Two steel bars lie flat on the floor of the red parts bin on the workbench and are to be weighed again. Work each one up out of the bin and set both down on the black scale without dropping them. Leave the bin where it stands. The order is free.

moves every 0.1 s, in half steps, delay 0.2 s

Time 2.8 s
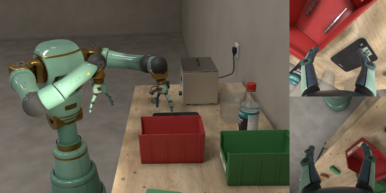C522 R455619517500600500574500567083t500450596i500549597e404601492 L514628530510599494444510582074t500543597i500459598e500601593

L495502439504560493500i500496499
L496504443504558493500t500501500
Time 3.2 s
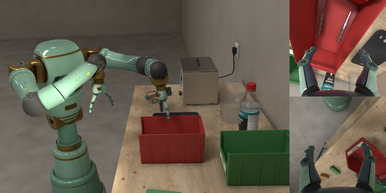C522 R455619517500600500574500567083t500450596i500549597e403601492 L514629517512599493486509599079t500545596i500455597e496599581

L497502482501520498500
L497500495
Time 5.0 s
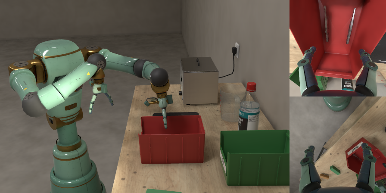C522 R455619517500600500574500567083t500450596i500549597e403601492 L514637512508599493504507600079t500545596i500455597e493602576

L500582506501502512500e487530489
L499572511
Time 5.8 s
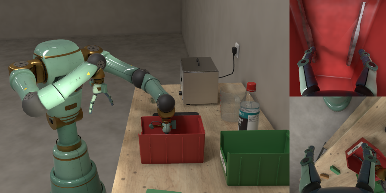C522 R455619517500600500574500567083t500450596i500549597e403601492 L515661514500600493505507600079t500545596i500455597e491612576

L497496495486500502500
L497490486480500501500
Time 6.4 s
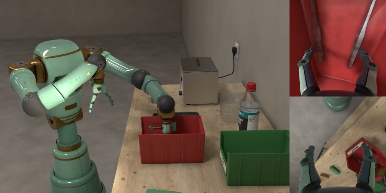C522 R455619517500600500574500567083t500450596i500549597e403601492 L515660509499597476505524597080t500545596i500455597e491614578

L498504515508500498500t500496499i500505499
L498508523516500500500t500490495i500511492
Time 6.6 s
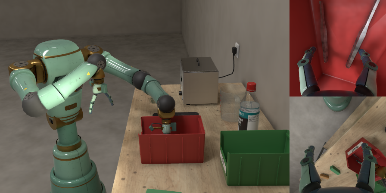C522 R455619517500600500574500567083t500450596i500549597e403601492 L515660508499596473505527596080t500545596i500455597e491614579

L498506523520500499500t500488490i500512491
L497506519520500499500t500488489i500511489
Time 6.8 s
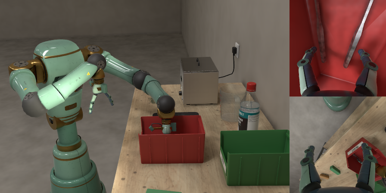C522 R455619517500600500574500567083t500450596i500549597e403601492 L515661511499598479505521598068t500541595i500461596e491614579

L498504517520500499500t500489492i500510493
L499502513522500498500t500491496i500510496
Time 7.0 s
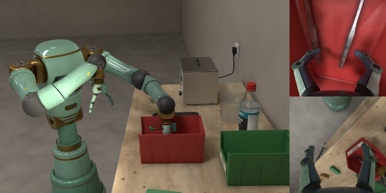C522 R455619517500600500574500567083t500450596i500549597e403601492 L515662513499599486505514599052t500532588i500469589e491614577

L496500509522500498500t500490499i500509499
Lt500491499i500503499
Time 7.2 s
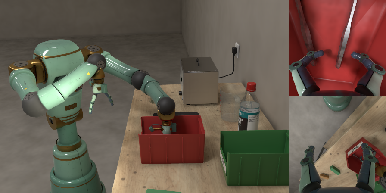C522 R455619517500600500574500567083t500450596i500549597e403601492 L515663514499600494505506600039t500525584i500475585e490613574

L497500505504500499500t500496500i500504500
Lt500501500i500503499
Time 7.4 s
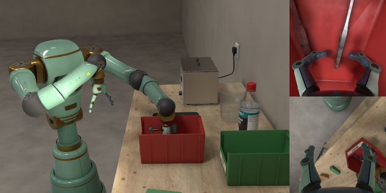C522 R455619517500600500574500567083t500450596i500549597e403601492 L515663514500600500505500600029t500520584i500479585e488612572

L497498503t500500499i500507497
Lt500495498i500510496
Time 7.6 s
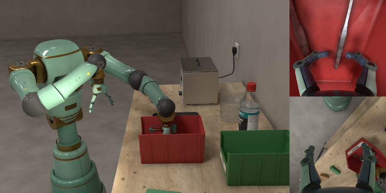C522 R455619517500600500574500567083t500450596i500549597e403601492 L515663515500600500505500600027t500519584i500481585e488612572

L495506503500504500500t500501500i500501500
L493516506500508500500t500497501i500503502
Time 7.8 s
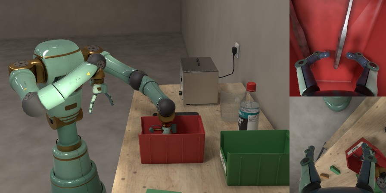C522 R455619517500600500574500567083t500450596i500549597e403601492 L515663515500600500505500600021t500517583i500486582e488612572

L493514506i500502503
L495508505t500496501
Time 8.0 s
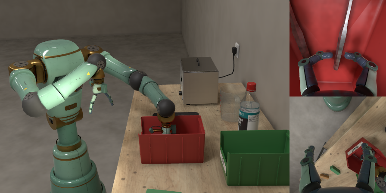C522 R455619517500600500574500567083t500450596i500549597e403601492 L515665515500600500508500600021t500517584i500486583e488613572

Lt500496501i500504501
Lt500496500i500505500
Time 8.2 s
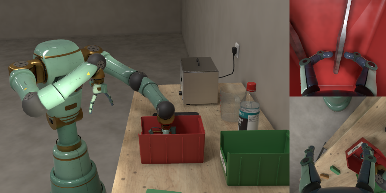C522 R455619517500600500574500567083t500450596i500549597e403601492 L514666515500600500508500600016t500515584i500488585e488614572

L499498502t500501500i500505500
Lt500501499i500501499
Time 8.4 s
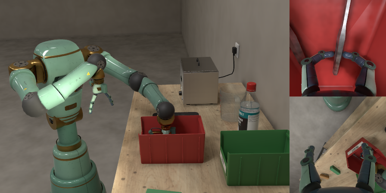C522 R455619517500600500574500567083t500450596i500549597e403601492 L514666515500600500508500600012t500513585i500490585e488614572

L497498503t500498498i500504497
Lt500494497i500507495
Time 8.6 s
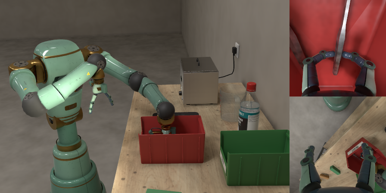C522 R455619517500600500574500567083t500450596i500549597e403601492 L514667515500600500508500600011t500513584i500492584e488614572

Lt500493497i500508495
hold
Lt500494498i500509496
L497496503t500497499i500506498
L497490503
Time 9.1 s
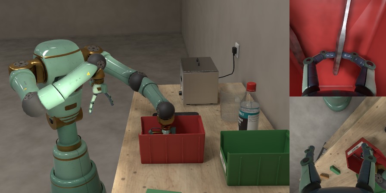C522 R455619517500600500574500567083t500450596i500549597e403601492 L514666515500600500508500600009t500512584i500492584e488614572

L497478503t500496498
L497456503t500495498i500507496
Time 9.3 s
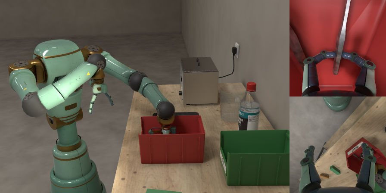C522 R455619517500600500574500567083t500450596i500549597e403601492 L514666515500600501508499600009t500512584i500493585e488613572

L497436503
L497414503t500494497i500509494
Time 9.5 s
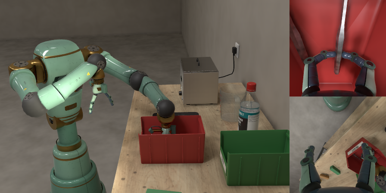C522 R455619517500600500574500567083t500450596i500549597e403601492 L515662515500600500508500600008t500512584i500493585e489612573

L496396501t500493496i500510493e512448499
L496390501
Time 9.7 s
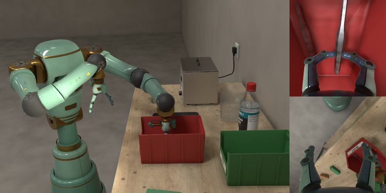C522 R455619517500600500574500567083t500450596i500549597e403601492 L515653515500600500508500600008t500511584i500493585e491609574

L497396503
L497420503
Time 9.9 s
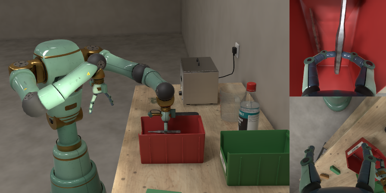C522 R455619517500600500574500567083t500450596i500549597e403601492 L515642515500600500508500600008t500511584i500492585e492602575

L497444503
L496470501
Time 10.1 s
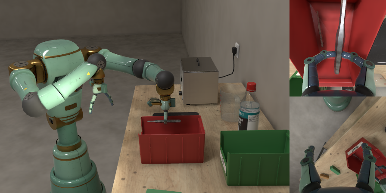C522 R455619517500600500574500567083t500450596i500549597e403601492 L515633515500600500508500600008t500511584i500492585e493598574

hold
hold
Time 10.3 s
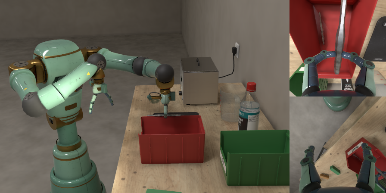C522 R455619517500600500574500567083t500450596i500549597e403601492 L514629515500600500508500600008t500511584i500492585e493596574

hold
L503500522
L508500541
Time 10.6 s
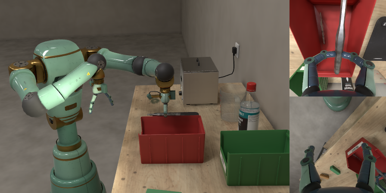C522 R455619517500600500574500567083t500450596i500549597e403601492 L514629515500600500508500600008t500511584i500492585e493596574

L516500564
L525502582
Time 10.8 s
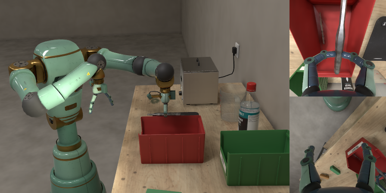C522 R455619517500600500574500567083t500450596i500549597e403601492 L515629518500600500508500600008t500511584i500492585e495597578

L529504596
L530504602500498500500e521504592
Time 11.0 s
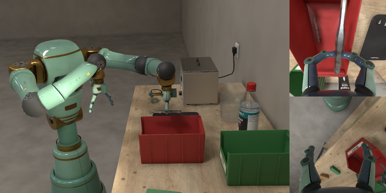C522 R455619517500600500574500567083t500450596i500549597e403601492 L518629525500600500508500600008t500511584i500492585e498599586

L530504602
L530506602
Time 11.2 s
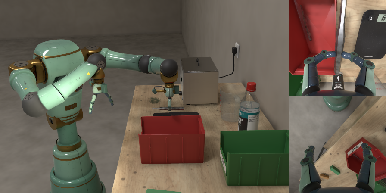C522 R455619517500600500574500567083t500450596i500549597e403601492 L521630535500600500508500600008t500511584i500492585e501600597

L530512600500498500500
L530520600
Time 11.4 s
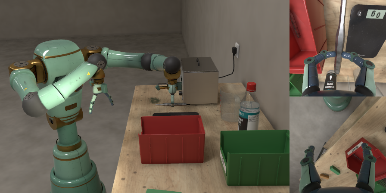C522 R455619517500600500574500567083t500450596i500549597e404601492 L525631546500600500507500600008t500511584i500492585e501600607

L529534596
L525546589500498500500
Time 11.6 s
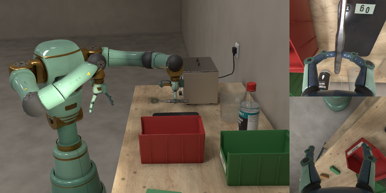C522 R455619517500600500574500567083t500450596i500549597e404601492 L528633557500600500507500600008t500511584i500492585e501601616

L521562575
L517576560500498498500
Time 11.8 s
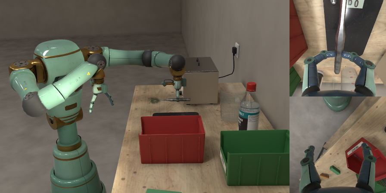C522 R455619518500600500574500567083t500450596i500549597e403601492 L532637567500600500506500600008t500511584i500492585e499601624

L510580541
L504576524
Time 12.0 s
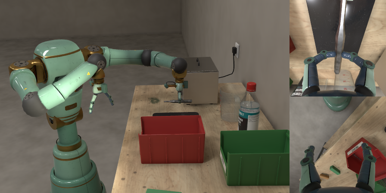C522 R455619518500600500574500567083t500450596i500549597e403601492 L534645575500600500506500600008t500511584i500492585e498603628

L499558511
L497538503
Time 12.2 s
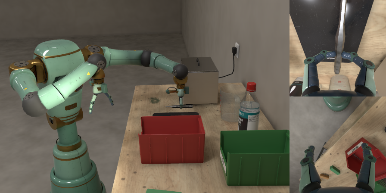C522 R455619517500600500574500567083t500450596i500549597e403601492 L535654579500600500505500600008t500511584i500492585e497605630

L496524501
L498518500
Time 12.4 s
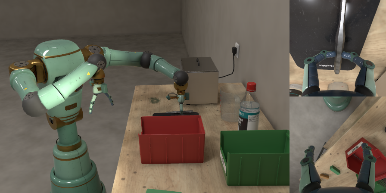C522 R455619517500600500574500567083t500450596i500549597e403601492 L535659579500600500505500600008t500511584i500492585e497606629

hold
hold
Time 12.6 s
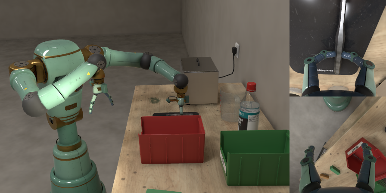C522 R455619517500600500574500567083t500450596i500549597e403601492 L535662579500600500505500600008t500511584i500492585e497607629

hold
L496502499t500497499i500506497
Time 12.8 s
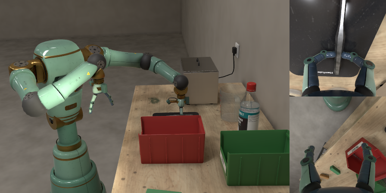C522 R455619517500600500574500567083t500450596i500549597e403601492 L535662580501600500505500600008t500511584i500492584e497607629

Lt500500501i500501500
Lt500502500i500498500
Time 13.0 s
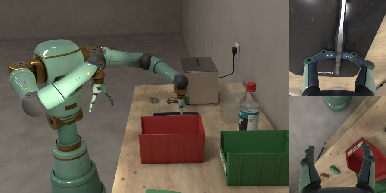C522 R455619517500600500574500567083t500450596i500549597e404601492 L535663579500600500505500600008t500511584i500492584e497607629

Lt500504500i500496500
Lt500510501i500488500
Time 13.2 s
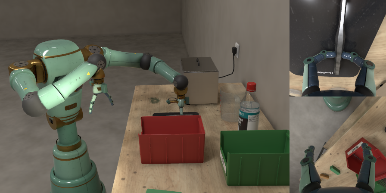C522 R455619517500600500574500567083t500450596i500549597e404601492 L535663579501600500505500600008t500511584i500492584e497607629

Lt500511502i500487501
Lt500505501i500492501
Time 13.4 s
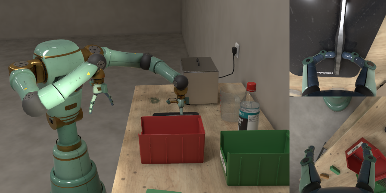C522 R455619517500600500574500567083t500450596i500549597e404601492 L535663579500600500505500600014t500514584i500490584e497607629

Li500497500
Lt500499500
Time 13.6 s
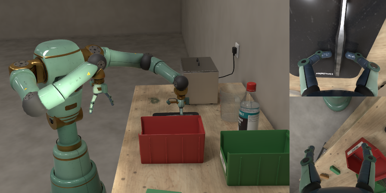C522 R455619517500600500574500567083t500450596i500549597e403601492 L535663579500600500505500600029t500521584i500481585e497607629

L498498500
L498488500
